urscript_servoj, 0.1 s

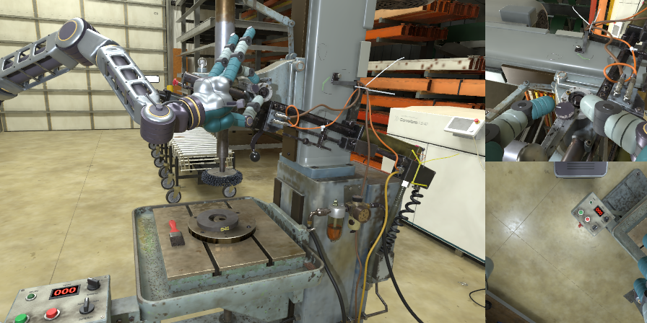R joints -22 13 8 66 -20 110 -66, 548 -145 834, 0 0 -100, 0 100 0, 202, tips 0 -119 232, 37 116 235, 0 116 235, -37 116 235. L joints 6 59 13 68 -136 99 126, 954 500 608, 31 92 22, 17 17 -97, 34, tips 0 35 231, 37 -161 209, 0 -28 233, -37 -155 214. Torso joints 224. Camera 1340 -416 648, -40 88 -26, 91 42 3
servoj([-0.3764, 0.2306, 0.1422, 1.1524, -0.3578, 1.9182, -1.1495]) # right
rq_move(0) # right
set_thumb([0.000, -0.119, 0.232]) # right
set_index([0.037, 0.116, 0.235]) # right
set_middle([0.000, 0.116, 0.235]) # right
set_ring([-0.037, 0.116, 0.235]) # right
servoj([0.1036, 1.0295, 0.2244, 1.1950, -2.3811, 1.7289, 2.1948]) # left
rq_move(212) # left
set_thumb([0.000, 0.035, 0.231]) # left
set_index([0.037, -0.161, 0.209]) # left
set_middle([0.000, -0.028, 0.233]) # left
set_ring([-0.037, -0.155, 0.214]) # left
set_torso([0.224])

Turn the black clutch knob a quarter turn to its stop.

servoj([-0.3769, 0.2309, 0.1424, 1.1526, -0.3590, 1.9176, -1.1494]) # right
servoj([0.1079, 1.0220, 0.2241, 1.2031, -2.3751, 1.7327, 2.1980]) # left
rq_move(202) # left
set_thumb([0.000, 0.037, 0.232]) # left
set_index([0.037, -0.165, 0.207]) # left
set_middle([0.000, -0.034, 0.234]) # left
set_ring([-0.037, -0.164, 0.207]) # left
